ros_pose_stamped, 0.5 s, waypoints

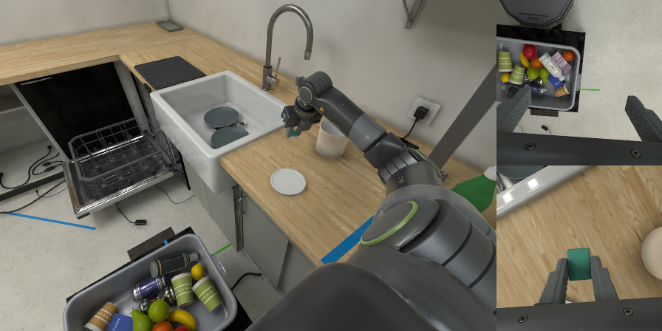R 541 -555 108, 35 -15 -93, -40 -92 0, 25. L 311 319 259, 0 0 -100, 0 100 0, 110. Camera 120 -50 575, 57 -43 -70, -60 -80 0
right_pose: {position: {x: 0.5408, y: -0.5551, z: 0.1077}, orientation: {x: 0.961, y: -0.201, z: 0.188, w: 0.038}}
right_gripper: {position: 0.0252}
left_pose: {position: {x: 0.3108, y: 0.3195, z: 0.2594}, orientation: {x: 0.000, y: -1.000, z: -0.001, w: 0.001}}
left_gripper: {position: 0.1100}

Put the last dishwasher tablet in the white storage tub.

right_pose: {position: {x: 0.5029, y: -0.6510, z: 0.1427}, orientation: {x: 0.969, y: -0.224, z: 0.105, w: 0.023}}
right_gripper: {position: 0.0003}
left_pose: {position: {x: 0.3106, y: 0.3191, z: 0.2596}, orientation: {x: 0.000, y: -1.000, z: 0.000, w: 0.001}}
